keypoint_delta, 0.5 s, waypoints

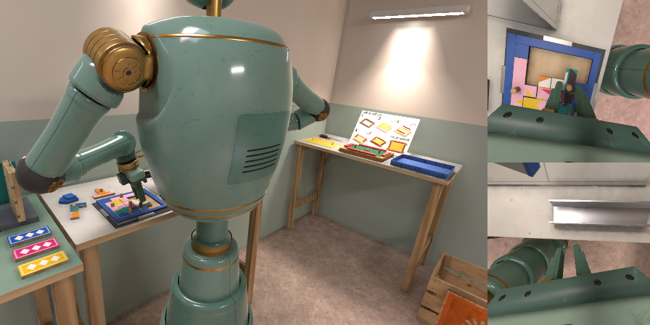R -5 445 1116, -23 97 13, 50 0 87, 20. L -335 463 917, 18 97 18, 69 1 -72, 26. Base. Camera 516, 2 32 95, 100 -8 0

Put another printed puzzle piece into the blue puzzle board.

R500500500 L464480528486503478508501494
